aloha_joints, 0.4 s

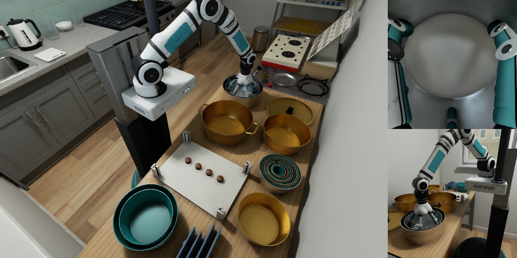R joints -65 49 93 0 38 -16, 299 522 44, 0 0 -100, 16 99 0, 155, tips 0 -89 143, 82 -29 147, 50 67 148, -50 67 148, -82 -29 147. Torso joints 763. Base. Camera 706 -472 835, -43 52 -74, 79 61 -3
[-1.138, 0.856, 1.625, 0.008, 0.657, -0.281, 0.98, 0.000, -0.089, 0.143, 0.082, -0.029, 0.147, 0.050, 0.067, 0.148, -0.050, 0.067, 0.148, -0.082, -0.029, 0.147, 0.763, 0.000, 0.000, 0.000]

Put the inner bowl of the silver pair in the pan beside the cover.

[-1.139, 0.859, 1.624, 0.004, 0.656, -0.279, 1.00, 0.000, -0.111, 0.132, 0.121, -0.038, 0.121, 0.074, 0.104, 0.119, -0.075, 0.104, 0.119, -0.122, -0.038, 0.120, 0.763, 0.000, 0.000, 0.000]
